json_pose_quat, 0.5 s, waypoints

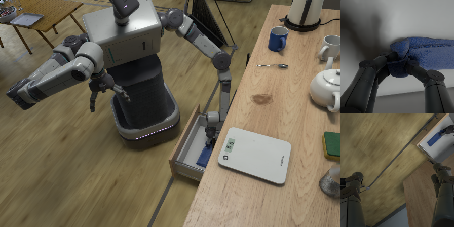R 564 -171 876, 0 0 -100, 0 100 0, 126, tips 0 -75 146, 12 74 147, -12 74 147. L 462 335 131, 12 -12 -99, 70 -69 17, 1, tips 0 15 145, 12 -4 147, -12 -3 147. Camera 1327 -98 1576, -65 14 -75, 34 93 -12
{"right": {"position": [0.564, -0.171, 0.876], "rotation": [0.002, 0.000, -1.000, 0.001], "gripper": 0.126, "thumb": [0.000, -0.075, 0.146], "index": [0.012, 0.074, 0.147], "middle": [-0.012, 0.074, 0.147]}, "left": {"position": [0.462, 0.335, 0.131], "rotation": [0.079, 0.920, 0.384, 0.031], "gripper": 0.001, "thumb": [0.000, 0.015, 0.145], "index": [0.012, -0.004, 0.147], "middle": [-0.012, -0.003, 0.147]}}

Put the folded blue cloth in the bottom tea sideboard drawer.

{"left": {"position": [0.456, 0.340, 0.132], "rotation": [0.079, 0.920, 0.382, 0.032], "gripper": 0.066, "thumb": [0.000, 0.042, 0.146], "index": [0.012, -0.041, 0.147], "middle": [-0.012, -0.041, 0.147]}}
